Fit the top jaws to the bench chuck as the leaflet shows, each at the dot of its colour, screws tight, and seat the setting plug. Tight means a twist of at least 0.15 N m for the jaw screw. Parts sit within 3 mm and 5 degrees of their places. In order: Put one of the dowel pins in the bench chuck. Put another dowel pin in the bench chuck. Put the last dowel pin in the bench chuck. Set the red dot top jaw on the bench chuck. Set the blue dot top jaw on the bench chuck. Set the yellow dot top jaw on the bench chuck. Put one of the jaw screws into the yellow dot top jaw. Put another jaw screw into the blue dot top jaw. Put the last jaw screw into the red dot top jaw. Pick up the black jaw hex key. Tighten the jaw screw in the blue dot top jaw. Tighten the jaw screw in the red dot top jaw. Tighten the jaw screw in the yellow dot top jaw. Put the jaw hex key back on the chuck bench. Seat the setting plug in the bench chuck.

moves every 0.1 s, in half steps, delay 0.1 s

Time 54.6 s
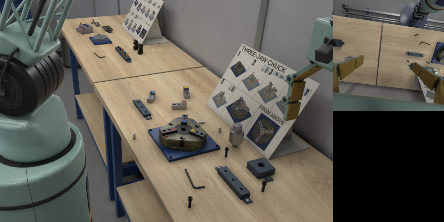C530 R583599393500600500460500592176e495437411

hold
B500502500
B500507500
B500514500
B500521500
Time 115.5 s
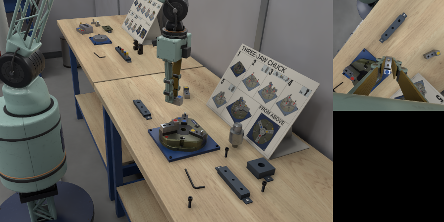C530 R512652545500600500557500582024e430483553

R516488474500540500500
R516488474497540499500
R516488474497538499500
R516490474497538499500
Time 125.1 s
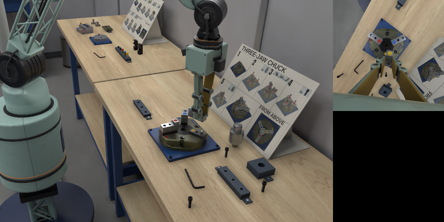C530 R535648500499600501561499580024e446494530

R502524499
R501510502497498499500
R501500502
hold
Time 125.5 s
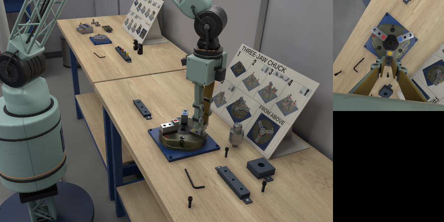C530 R535652499500600499559500581024e447495530

hold
R500500500
hold
hold
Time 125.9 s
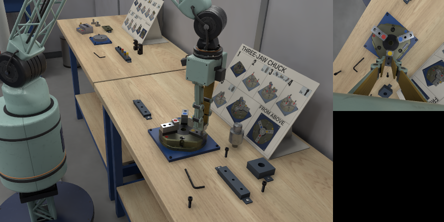C530 R535653499500600500559500581024e448495530

hold
R500500500
R498504501
R498508501
R500512500
R502520499
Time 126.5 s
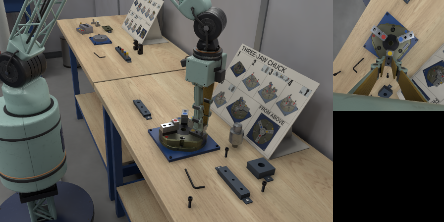C530 R535654499500600500559500581024e448496530

R502524499
R500516500500502500500
hold
hold
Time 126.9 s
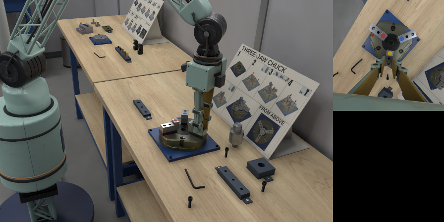C530 R535657499500600500559500581024e450497529

R500502500
R500504500500500500515
hold
hold
R500502500
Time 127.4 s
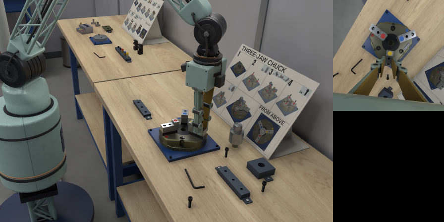C530 R535658499500600500559500581034e451497529

R500496500
R500478500
R501458497
R508428489500504500500
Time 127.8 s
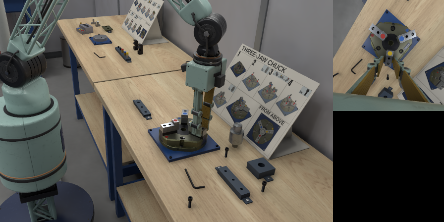C530 R535655499500600500559500581039e448496530

R521416475500508500491
R541432449500510500500
R559466427501510502500
R570506414501510502500
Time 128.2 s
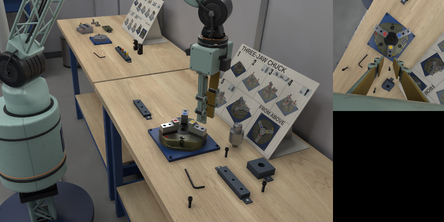C530 R541640491500600499564500577030e448496527

R569526412500510500500
R569536412499510498500
R570540414499510498500
R570540414496510497500
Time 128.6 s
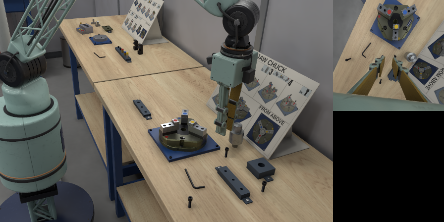C530 R555645474499600501569500572030e462510515

R570542414496508497500
R567542413496508497500
R568542415497510495500
R566544418497510495500
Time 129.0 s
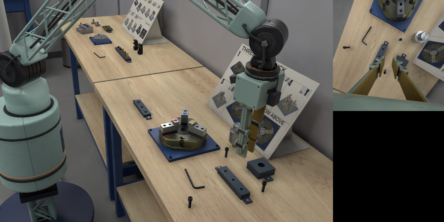C530 R569653456498600501573501568030e474526503

R560546424495508496500
R545544447495506496500
R525536471
R510522488
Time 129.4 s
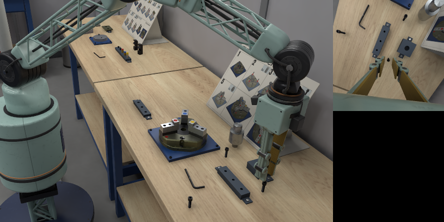C530 R580661443498600501577501564030e482541495

R504514495
hold
R500500500499500498500
hold
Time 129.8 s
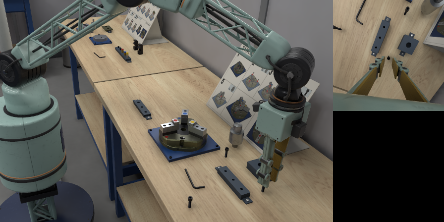C530 R580663442500600500577500564030e482540496

hold
hold
R500506500500504500500
R499510498500506500500
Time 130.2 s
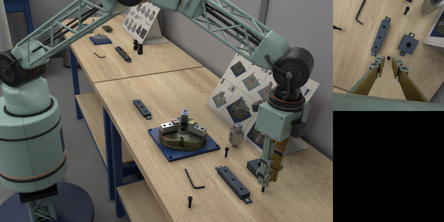C530 R580663442500600500578500563030e482540495

R499514498500506500500
R500514500
R500510500
R498508501500500500470
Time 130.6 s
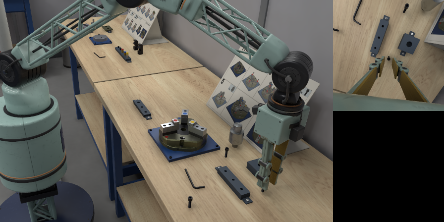C530 R580666442500600500579500561030e483541495

hold
hold
R500500500
hold
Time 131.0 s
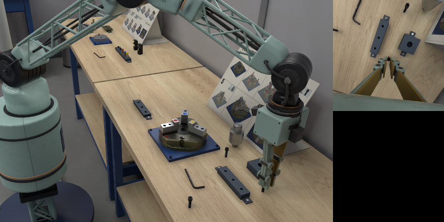C530 R580667442500600500579500561011e483541495

hold
hold
hold
R493486508500498500500
R482468523500496500500
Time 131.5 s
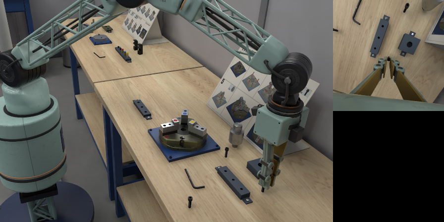C530 R580666443500600500579500561010e482540495

R462452549500494500500
R444450570500490500500
R433452584501488502500
R429454589502488504500
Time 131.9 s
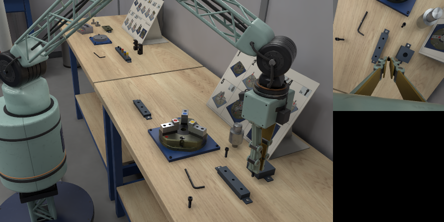C530 R569656455502600499575499566010e472523505

R431458588503488505500
R430460586503488505500
R431458588503488505500
R429460589503488505500
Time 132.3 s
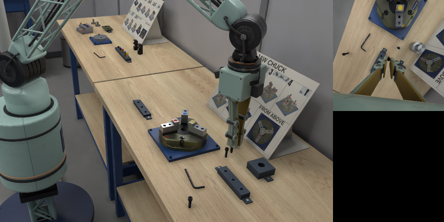C530 R555648473502600498569500572010e459506517

R429460589503488505500
R431464588505488504500
R432472585505488504500
R436486581503488505500
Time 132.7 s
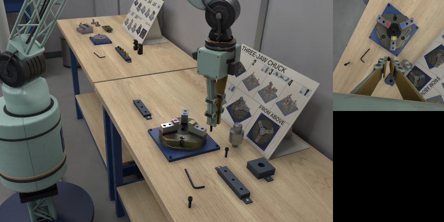C530 R540641492502600498562500578010e445494529

R457508556503492505500
R479524529
R495526507505498504500
R500514500
